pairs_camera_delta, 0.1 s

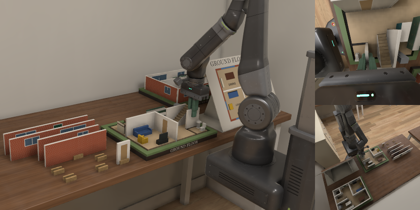R 138 33 1585, -6 94 35, -64 -30 70, 7. Base. Camera 1460, 6 -94 -35

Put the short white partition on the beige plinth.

position x=+0 y=+5 z=+1 grip=-7 | base forward=+0 left=+0 turn_left=+0.0
